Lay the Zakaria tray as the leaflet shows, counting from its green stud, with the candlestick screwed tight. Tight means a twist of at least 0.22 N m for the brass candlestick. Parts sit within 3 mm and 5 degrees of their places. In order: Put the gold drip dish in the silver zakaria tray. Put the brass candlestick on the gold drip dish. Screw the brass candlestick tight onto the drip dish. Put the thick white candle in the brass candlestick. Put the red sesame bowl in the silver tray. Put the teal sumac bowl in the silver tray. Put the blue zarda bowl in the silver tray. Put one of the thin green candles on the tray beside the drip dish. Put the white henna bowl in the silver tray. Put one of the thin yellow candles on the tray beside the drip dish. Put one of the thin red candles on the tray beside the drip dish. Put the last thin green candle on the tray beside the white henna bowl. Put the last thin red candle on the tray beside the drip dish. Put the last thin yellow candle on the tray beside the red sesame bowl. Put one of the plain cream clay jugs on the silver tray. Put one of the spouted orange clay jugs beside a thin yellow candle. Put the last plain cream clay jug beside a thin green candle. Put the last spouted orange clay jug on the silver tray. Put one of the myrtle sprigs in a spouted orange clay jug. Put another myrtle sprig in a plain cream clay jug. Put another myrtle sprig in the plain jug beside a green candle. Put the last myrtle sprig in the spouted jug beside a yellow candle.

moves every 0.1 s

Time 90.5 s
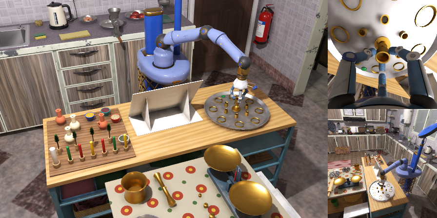C536 R614775649500600500408500460037t500474646i524512647m477513647e565693712

Ri506505500m493505500
hold
hold
Ri501501500
R500497500
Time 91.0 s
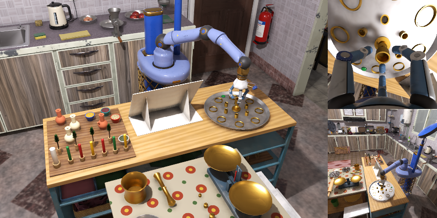C536 R614775649500600500408500460053t500466646i530517647m470517647e565693712

R499491500
R497485498
R490479493499500500500
R481475486498500499500
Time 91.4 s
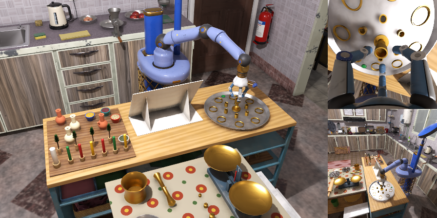C536 R612769648500600500408500460053t500466646i531517647m470517647e564690712

R471473477497500499500
R464475471497500499500
R461478469496500499500
R459478469496500499500
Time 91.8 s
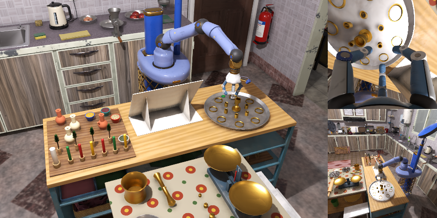C536 R598758636502600495409500460053t500466646i531517647m470517647e557681709

R460479469496500500500
R459481468496500500500
R458487467496500499500
R458490467496500499500
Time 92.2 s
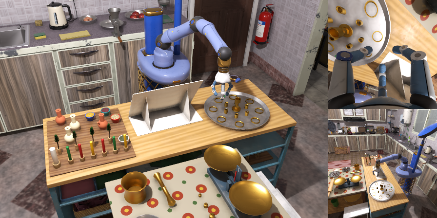C536 R580751622504599489409499460053t500466646i531517647m470517647e549676704

R458493467496500500500
R458493467496500499500e485501485
R459493468496500499500
R462494470496500499500
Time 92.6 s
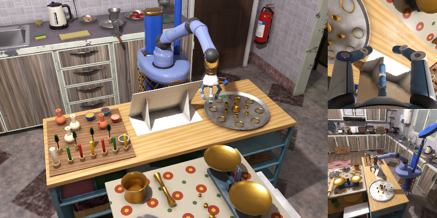C536 R562747608505599484409498459054t500466646i531517647m470517647e541676697

R469496476496501500500
R478497483497500500500
R490497492
R497499497
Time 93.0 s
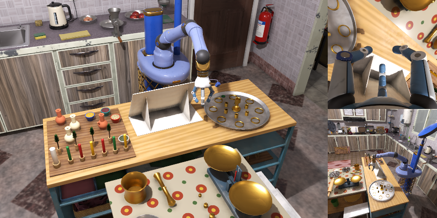C536 R552746600505598480409497460054t500466646i531517647m470517647e536677693

hold
hold
hold
B500496500
B500490500
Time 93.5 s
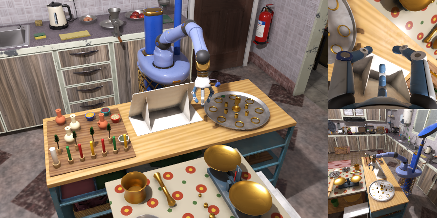C536 R552746600505598480409496460054t500466646i531517647m470517647e536677693

B500483500
B500477500
B500472501
B500466501
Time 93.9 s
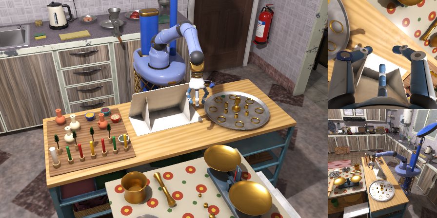C536 R543746597505598480409496460054t500466646i531517647m470517647e527677690

B500460500
B500455500
B500451500
B500448500
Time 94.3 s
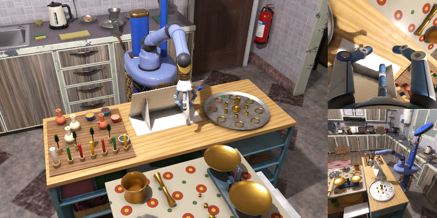C536 R525746590505598480409496460054t500466646i531517647m470517647e509677684

B500443501
B500440501
B500439500
B500436500
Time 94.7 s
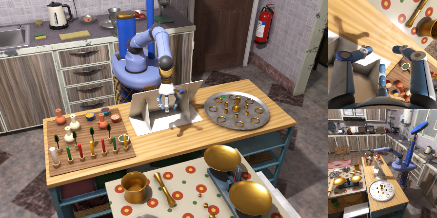C536 R501746582505598480409496459054t500466646i531517647m470517647e485677675

B501436500
B501435501
B500434501
B500436500
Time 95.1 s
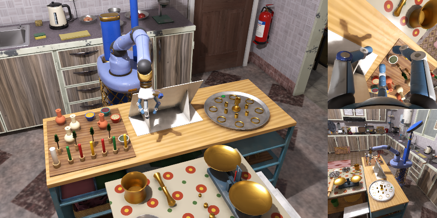C536 R475746572505598480409497459054t500466646i531517647m470517647e459677666

B500437500
B500440501
B500442501
B500446500
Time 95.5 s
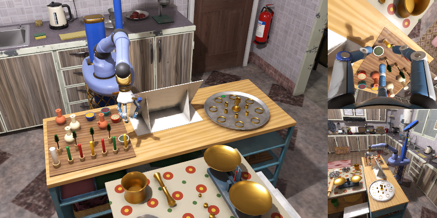C536 R450746564505598480409497459054t500466646i531517647m470517647e435677657

B500449500
B500454500
B500459501
B500464501
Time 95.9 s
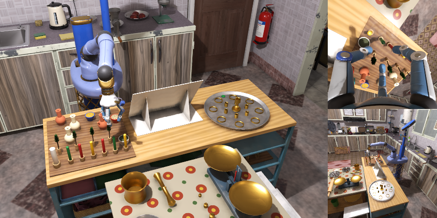C536 R431746557505598480409497459054t500466646i531517647m470517647e415677650

B500469500
B500475500
B500481500
B500488500
